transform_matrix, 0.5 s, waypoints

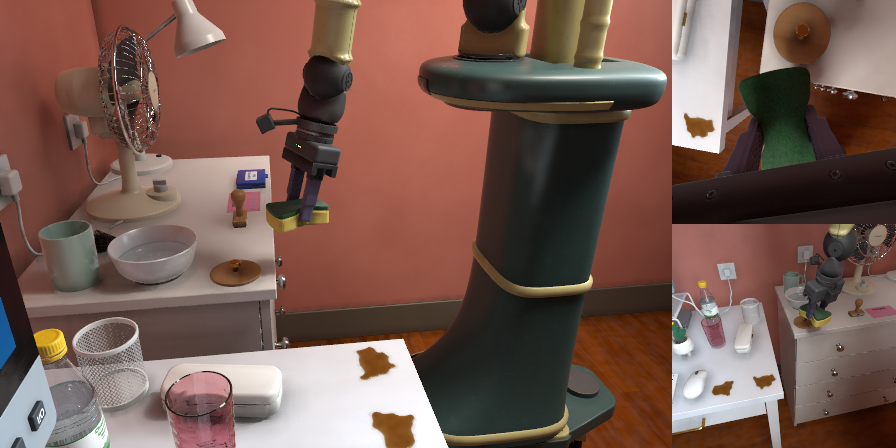R 465 221 919, 25 10 -96, 38 -93 0, 43. Camera 509 1036 1252, -12 -91 -41, -99 13 -1
matrix: 0.892 0.378 0.247 0.465 0.365 -0.926 0.098 0.221 0.266 0.003 -0.964 0.919; gripper: 0.043

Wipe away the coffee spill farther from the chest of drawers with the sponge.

matrix: 0.946 0.194 0.260 0.402 0.188 -0.981 0.049 0.328 0.265 0.003 -0.964 0.895; gripper: 0.040
